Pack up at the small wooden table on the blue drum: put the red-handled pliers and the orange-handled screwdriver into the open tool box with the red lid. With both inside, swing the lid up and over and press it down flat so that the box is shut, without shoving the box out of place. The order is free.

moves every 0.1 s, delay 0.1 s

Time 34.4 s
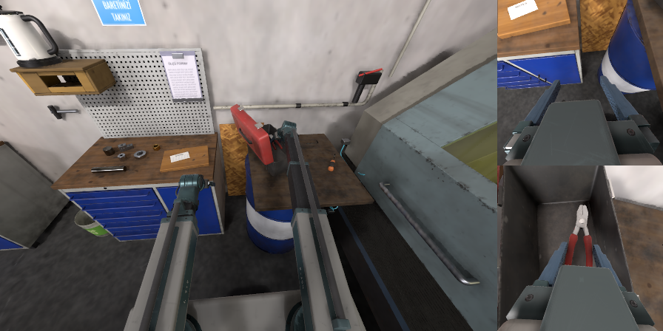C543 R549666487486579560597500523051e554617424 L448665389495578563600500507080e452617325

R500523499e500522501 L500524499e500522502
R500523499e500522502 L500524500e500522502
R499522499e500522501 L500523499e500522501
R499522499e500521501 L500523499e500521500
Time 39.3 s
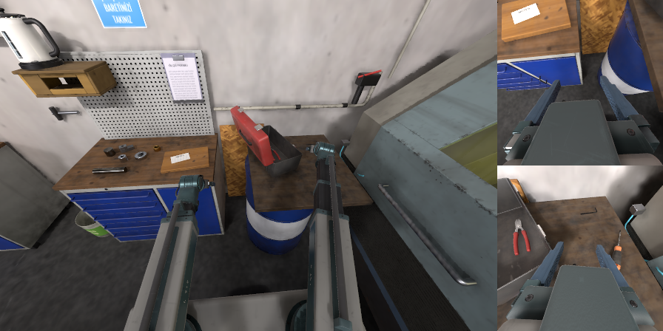C543 R606654447521559578597500474065e586616374 L448665389495577564600500507080e452616324

R551498482500510500500
R551498482500510500500
R547498483500510500500
R529498489
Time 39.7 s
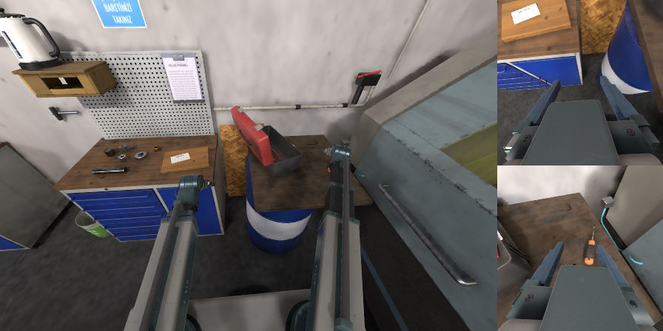C543 R628654440532559574592501460065e598616370 L448665389495577564600500507080e452616324

R509498496500502499500
hold
hold
hold
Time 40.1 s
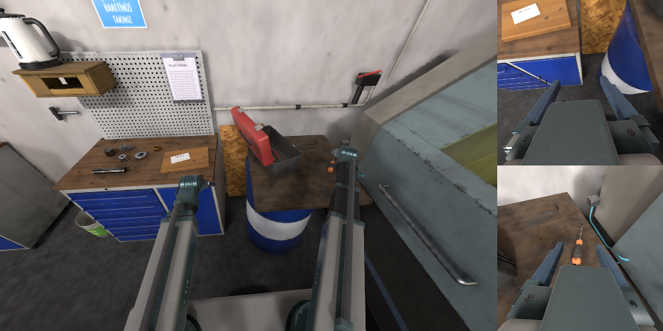C543 R633654438535559573590500457065e600616370 L448665389495577564600500507080e452616324

hold
R499498498
hold
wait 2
R500500498 L499500499
